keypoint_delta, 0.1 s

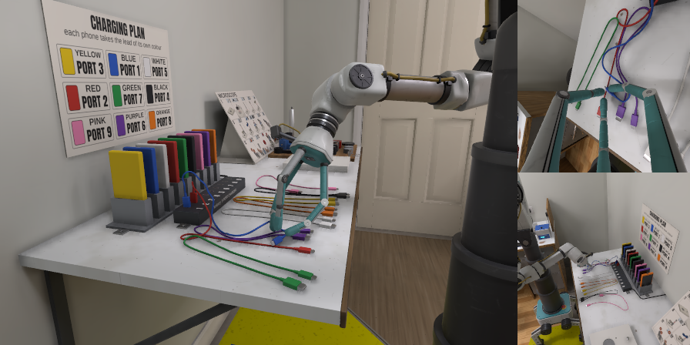R 34 250 574, -42 77 -48, 48 64 60, 14, tips 0 -4 198, 16 9 199, -15 9 199. Base. Camera 286, 0 25 97, 100 2 0

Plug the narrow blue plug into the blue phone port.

R500506503497491493501498496t500500500i500500500m500500500 B500500500
